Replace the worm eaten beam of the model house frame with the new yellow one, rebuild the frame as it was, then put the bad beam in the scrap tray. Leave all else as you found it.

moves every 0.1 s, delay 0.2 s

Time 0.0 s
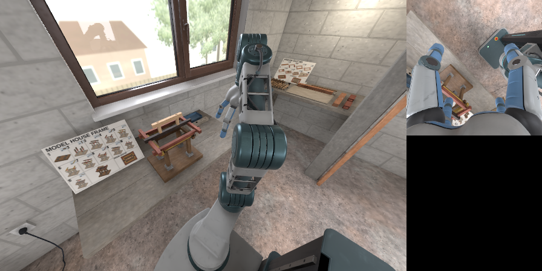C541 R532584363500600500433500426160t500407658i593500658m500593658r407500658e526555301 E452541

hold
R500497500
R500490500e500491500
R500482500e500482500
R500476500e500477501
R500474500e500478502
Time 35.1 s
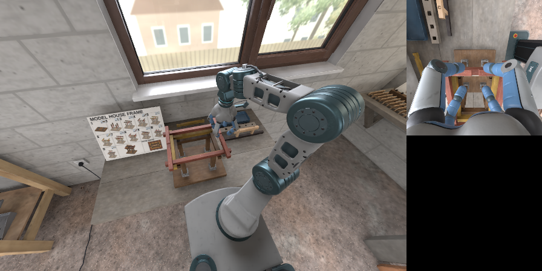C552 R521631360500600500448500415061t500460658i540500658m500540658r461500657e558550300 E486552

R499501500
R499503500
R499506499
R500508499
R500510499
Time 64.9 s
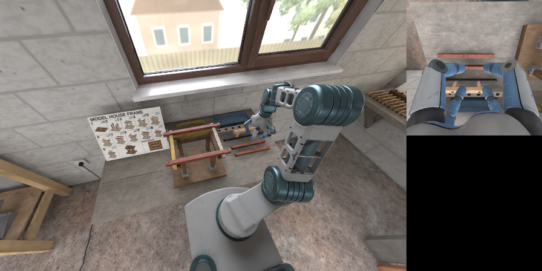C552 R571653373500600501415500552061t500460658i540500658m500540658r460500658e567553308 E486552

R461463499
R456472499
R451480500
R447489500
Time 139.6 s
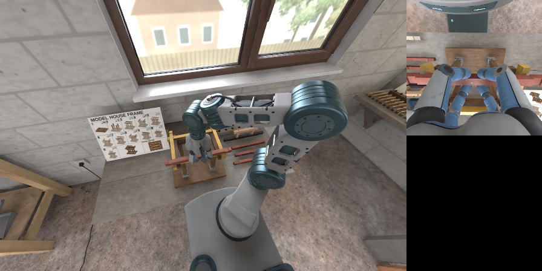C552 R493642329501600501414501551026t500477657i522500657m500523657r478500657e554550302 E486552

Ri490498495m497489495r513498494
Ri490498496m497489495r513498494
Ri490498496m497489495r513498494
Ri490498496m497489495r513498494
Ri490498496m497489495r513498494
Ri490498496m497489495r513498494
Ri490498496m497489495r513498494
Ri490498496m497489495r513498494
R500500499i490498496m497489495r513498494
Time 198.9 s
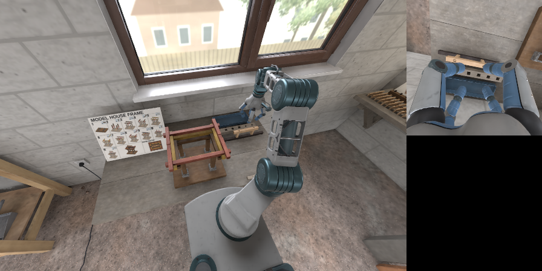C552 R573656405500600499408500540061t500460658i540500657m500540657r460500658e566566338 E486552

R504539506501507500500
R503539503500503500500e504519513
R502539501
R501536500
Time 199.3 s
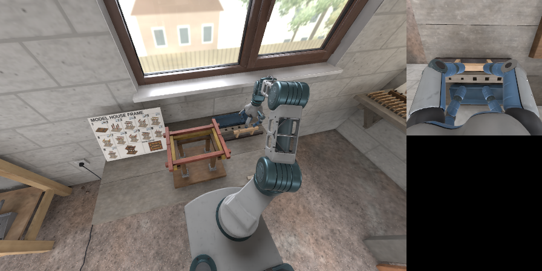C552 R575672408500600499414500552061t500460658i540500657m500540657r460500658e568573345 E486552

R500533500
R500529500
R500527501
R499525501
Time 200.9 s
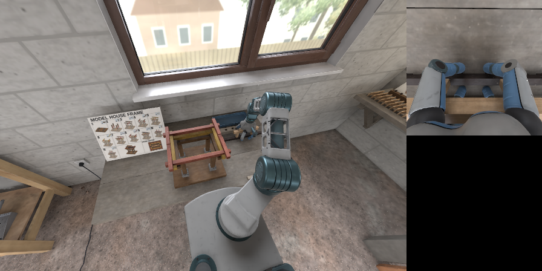C552 R576704408500600500414500552061t500460658i540500657m500540657r460500658e569590356 E486552

hold
R500500500
hold
hold
Rt500505500i496500500m500495500r505500500
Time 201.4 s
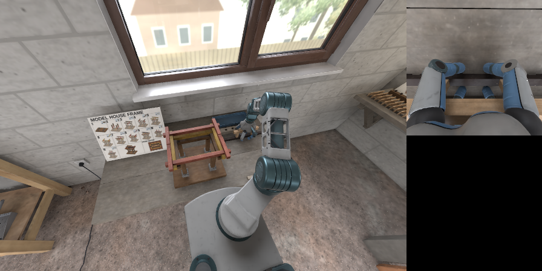C552 R576704408500600500414500552061t500460658i540500657m500540657r460500658e569590356 E486552

hold
Rt500506500i496500500r505500500
Rt500505500i496500500m500495500r505500500
Rt500505500i496500500r505500500
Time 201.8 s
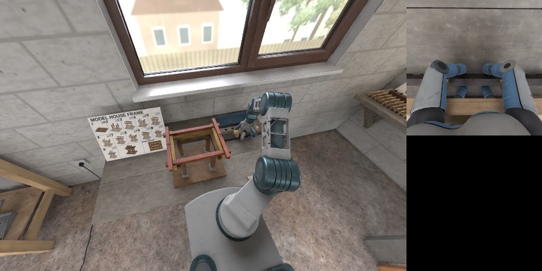C552 R576704408500600500414500552052t500465658i536500657m500536657r464500658e569590356 E486552

Rt500505500i496500500m500496500r505500500
Rt500505500i496500500m500496500r505500500
Rt500505500i496500500m500496500r505500500
Rt500506500i496500500m500496500r505500500
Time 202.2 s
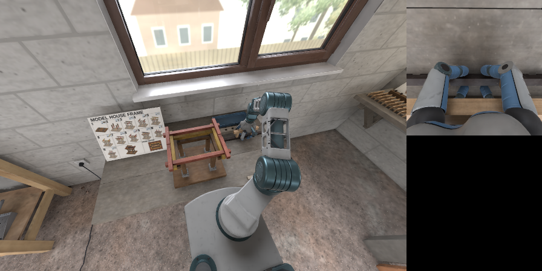C552 R576704408500600500414500552041t500471658i531500657m500531657r470500658e569590356 E486552

Rt500506500i496500500m500496500r505500500
Rt500501500i496500500m500496500r505500500
Ri496500500m500496500r501500499
Ri496500500m500495500r500500499
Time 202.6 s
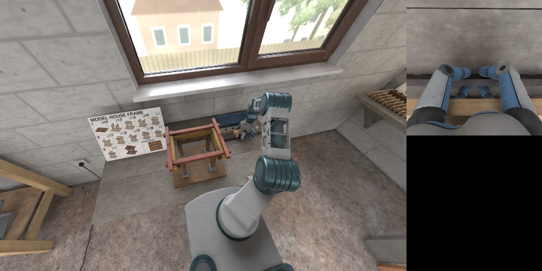C552 R576704408500600500414500552031t500477658i527500657m500527657r475500658e569590356 E486552

Ri496500500m500495500
Rt500502499i499500500m500499500r501500500
Rt500506498i495500498m500494497r507500498
Rt500509496i489500495m500488494r513500495
Rt500511495i485500493m500484492r516500493
R500498500r514500494
R499496500t500509496
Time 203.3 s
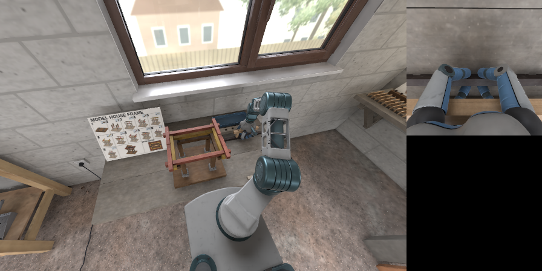C552 R576704408500600500414500552026t500478657i523500657m500523657r477500657e569590356 E486552

R499495500m500486494
R499495500
R500494500
R501491500
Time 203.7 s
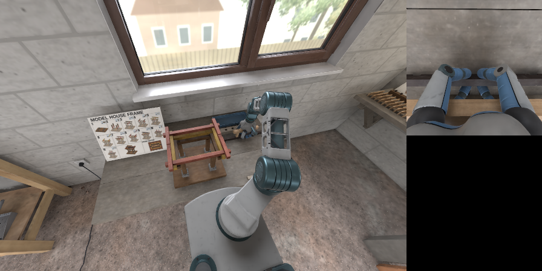C552 R575703408500600500414500552026t500478657i522500657m500523657r477500657e569589356 E486552

R501489500
R500488500
R500489499
R501489500
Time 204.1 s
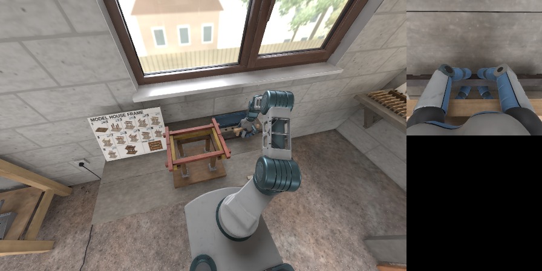C552 R576699408500600500414500552026t500478657i522500657m500523657r477500657e569586354 E486552

R501486499
R501479499
R500471499e501486487
R500466500
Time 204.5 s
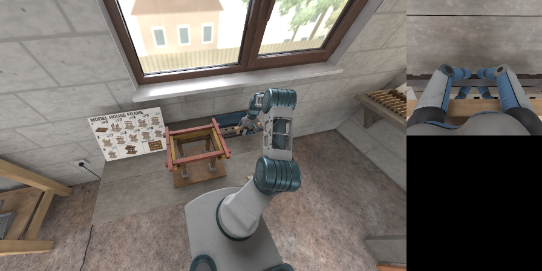C552 R576693408500600500414500552026t500478657i522500657m500523657r477500657e569582352 E486552

R501462500
R500459500
R498459500
R497460499
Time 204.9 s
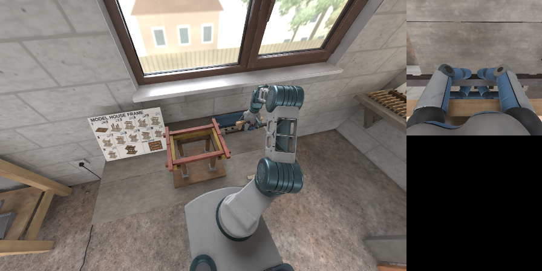C552 R576677408500600500414500552026t500478657i522500657m500523657r477500657e569575346 E486552

R496460498
R496459496
R498459494
R499459492
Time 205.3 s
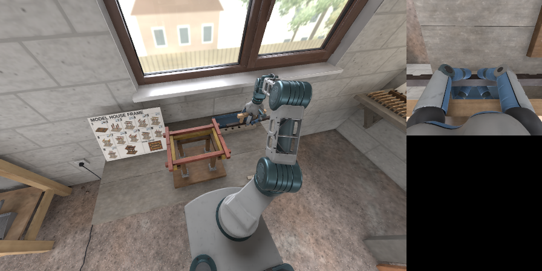C552 R575660407500600500414500552026t500478657i522500657m500523657r477500657e567568340 E486552

R499459491
R497460490
R493462488
R488465486
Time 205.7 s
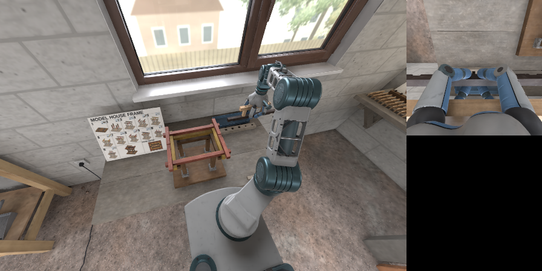C552 R574643403500600500414500552026t500478657i522500657m500523657r477500657e566562333 E486552

R480471483e494490480
R472478481
R467487479
R463494478t500508497m501486493r514500493
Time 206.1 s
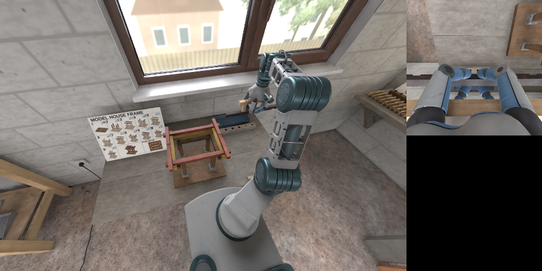C552 R566630396500600500414500552026t500478657i522500657m500523657r477500657e563557324 E486552

R463498478
R465499478
R465499479
R465499481
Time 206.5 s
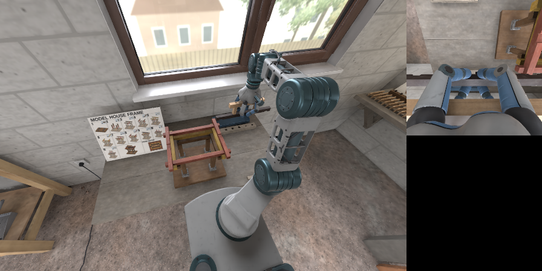C552 R551629387500600500415500552026t500478657i522500657m500522657r477500656e559553316 E486552

R465499481m501487494
R465498481
R466499480
R466499480
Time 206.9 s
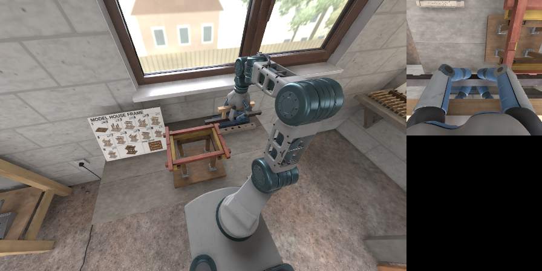C552 R536628379500600500415500552026t500478657i522500657m500522657r477500656e555551310 E486552

R466499479
R466498479
R465498478
R464499478
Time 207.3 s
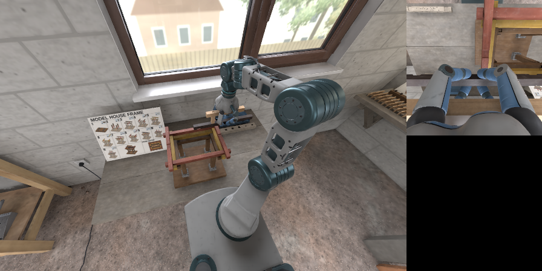C552 R521628370500600500415500552025t500478657i522500657m500522657r478500656e553550307 E486552

R465501479i486500493m501487494
R467501482m501487494
R470501483m501487494
R473500483m501487494
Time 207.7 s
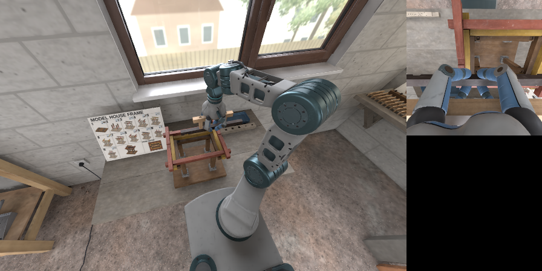C552 R507628361500600500415500552025t500478657i522500657m500522657r478500656e551550306 E486552

R475501485m502487494
R477502488500500500500m502487494
R479504490m502487494
R481504491m502487494
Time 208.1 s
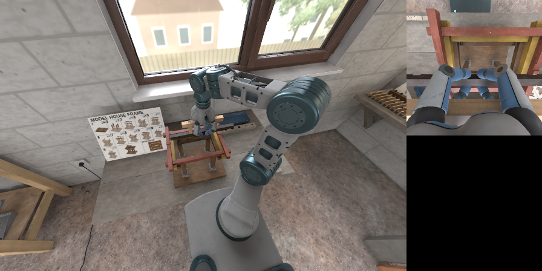C552 R496629355500600500415500552025t500478657i522500656m500522657r478500656e547550307 E486552

R486506492m502487494
R490508495m502487494
R494508497m502487494
R496507499m502487494
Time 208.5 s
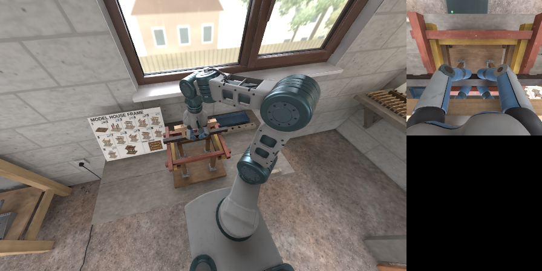C552 R489632352501600500415500552025t500478657i522500656m500522657r478500656e544550309 E486552

R498506500m502487494
R499504500m502487494
Rm502487494
Rm502487494
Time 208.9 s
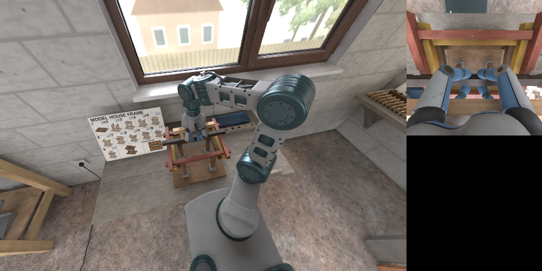C552 R488635352501600500415500552025t500478657i522500656m500522657r478500656e543550310 E486552

Rm502487494
Rm502487494
Rm502487494
Rm502487494
Rm502487494
Rm502487494
Rm502487494
R500500499m502487494
R500501499m502487494
R500501499m502487494
R500502499m502487494
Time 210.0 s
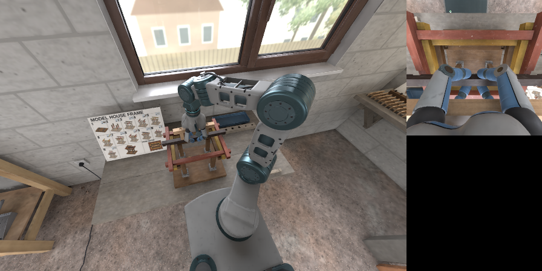C552 R488635351500600500415500552025t500478657i522500656m500522657r478500656e543550310 E486552

R501502498m502487494
R501503498500501500500m502487494
Rm502487494
R500501499m502487494
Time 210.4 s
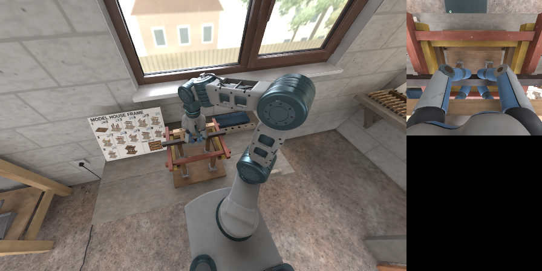C552 R488636351500600500415500552025t500478657i522500656m500522657r478500656e543550309 E486552

R500501499m502487494
Rm502487494
Ri486499493m502487494
Ri486499493m502487494
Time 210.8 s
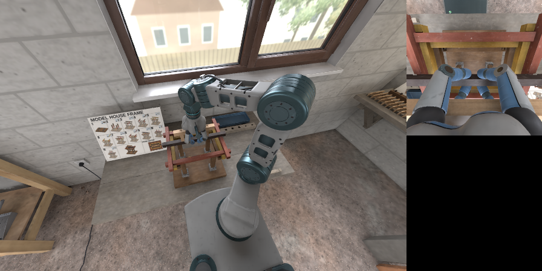C552 R488637350500600500415500553025t500478657i522500656m500522657r478500656e543550309 E486552

Ri486499493m502487494
Ri486499493m502487494
Ri486499493m503487494
Ri486499493m503487494
Ri486499493m503487494
Ri486499493m503487494
R500499501i486499493m503487494r513499494
Ri486499493m503487494r513499494
R500501501499499500500i486499493m503487494r513499494
R500502501i486499493m503487494r513499494
R500502501500500500500i486499493m503487494r513499494
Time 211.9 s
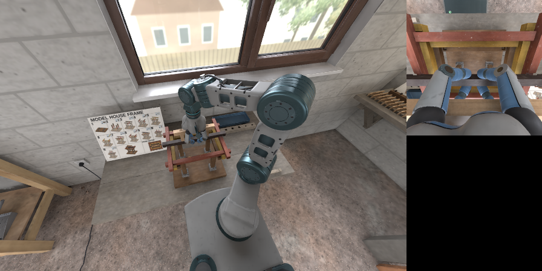C552 R488637351500600500415500552025t500478657i522500656m500522657r478500656e543550310 E486552

R500501499i486499493m503487494r513499494
R500502499i486499493m503487494r513499494
R500502500i486499493m503487494r513499494
R500502500i486499493m503487494r513499494
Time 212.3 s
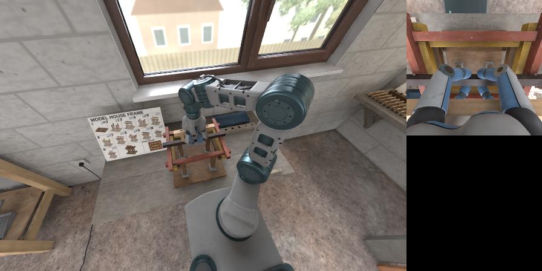C552 R488638351500600500415500552025t500478657i522500656m500522657r478500656e543550310 E486552

R500502499i486499493m503487494r513499494
R500502499i486499493m503487494r513499494
R500502499i486499493m503487494r513499494
R500503500i486499493m503487494r513499494
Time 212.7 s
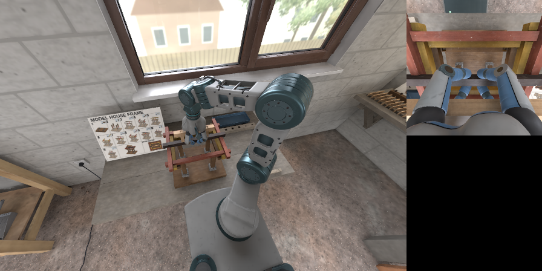C552 R488639351500600500415500552025t500478657i522500656m500522657r477500656e542550310 E486552

Ri486499493m503487494r513499494
R501501500i486499493m503487494r513499494
Ri486499493m503487494r513499494
Ri486499493m503487494r513499494
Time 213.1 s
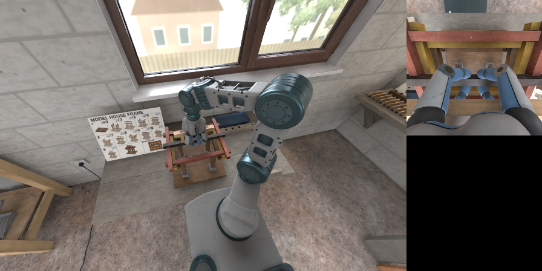C552 R488640351500600500415501552025t500478657i522500656m500522657r478500656e542550310 E486552

Ri486499493m503487494r513499494
Ri486499493m503487494r513499494
Ri486499493m503487494r513499494
Rt501507497i486499493m503487494r513499494
R500500500t500504499i493500497m501493497r507500497
Rt500501500i499500500m500501500r499500500
Rt500498500i502500500m500502500r498500500
Rt500496500i504500500m500504500r496500500
Rt500488500i511500500m500510500r490500500
Rt500481500i522500500m500521500r479500500
Rt500483500i517500500m500517500r484500500
Rt500491500i510500500m500510500r491500500
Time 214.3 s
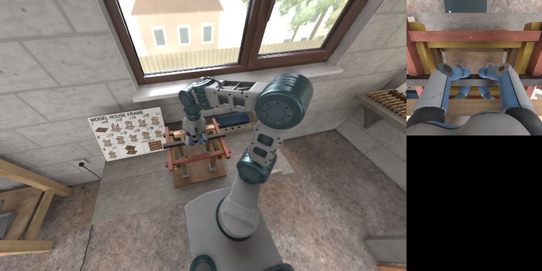C552 R488640351500600500415501552042t500469657i530500657m500530657r470500657e542550310 E486552

Rt500498500i502500500m500502500
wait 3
R500497500
R499493500
R500488500
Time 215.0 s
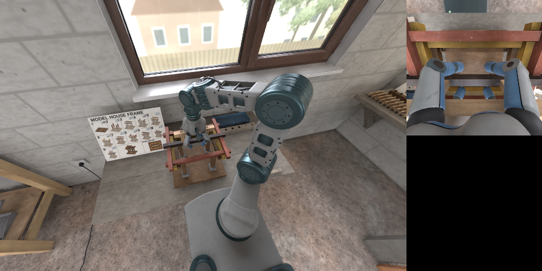C552 R488640351500600500415501552067t500457657i543500657m500543657r457500657e542550310 E486552

R501483500
R501477500
R499473500
R498470500
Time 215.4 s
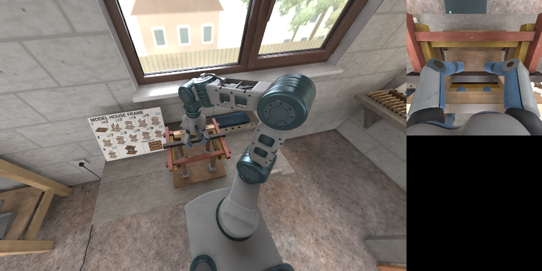C552 R488634351500600500415500552067t500457657i543500657m500543657r457500657e544550309 E486552

R499469500
R500470499
R500471499e503500501
R500476499
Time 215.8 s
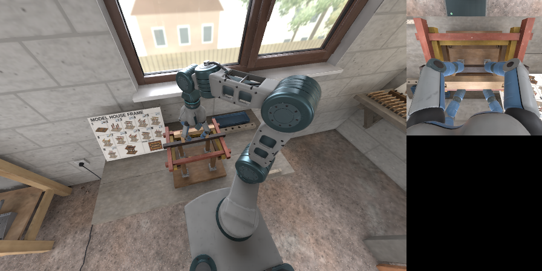C552 R488621351500600500415500552067t500457657i543500657m500543657r457500657e545550307 E486552

R501482500
R499488501
R499492501
hold
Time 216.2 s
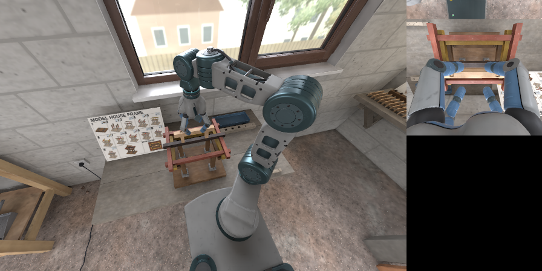C552 R488611351500600500415500552067t500457657i543500657m500543657r457500657e546550308 E486552

hold
hold
R504500502t500502500i498500500m500498500r502500500
R510500504t500505499i493500499m500493499r507500499
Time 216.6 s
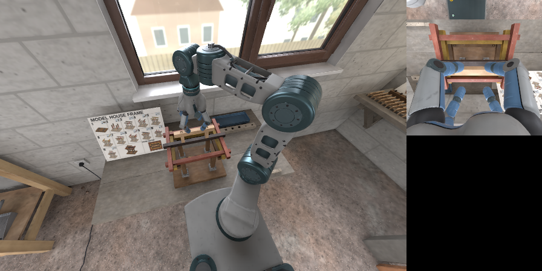C552 R488610351500600500415501552067t500457657i543500657m500543657r457500657e546550308 E486552

R519501505t500501500i499500500m500498500r502500500
R526501506t500505499i493500499m500493499r507500499
R535500508t500501500i498500500m500498500r501500500
R542500511t500505499i492500499m500493499r507500499
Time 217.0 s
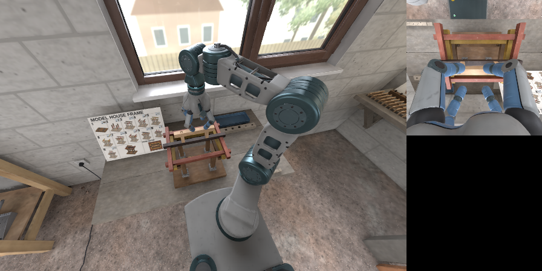C552 R495610353500600500415500552059t500460657i539500657m500539657r462500657e549550306 E486552

R549501513t500498501i503500501m500503501r497500501
R553501515
R554501515
R554501516t500499500
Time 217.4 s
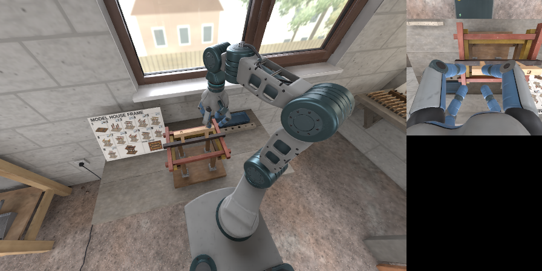C552 R515611358500600500415500552057t500461657i537500657m500537657r463500657e557550299 E486552

R554500517
R554500518
R553504516
R551510512
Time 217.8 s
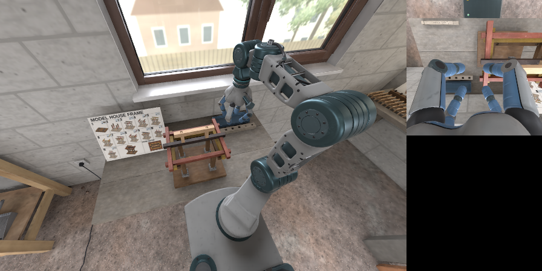C552 R538611365500600499415500552060t500460657i540500657m500539657r461500657e560550297 E486552

R546521507e512500499
R541532502
R538540496
R536544493
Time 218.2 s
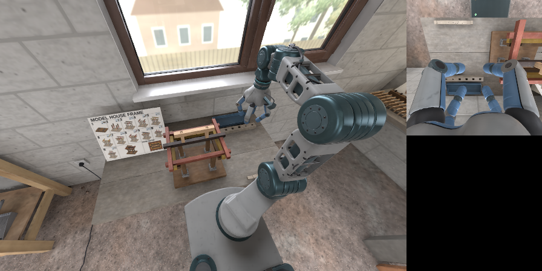C552 R558620368500600499415500552060t500460657i540500657m500539657r461500657e564550297 E486552

R534546492
R532548492
R531547493
R531545492
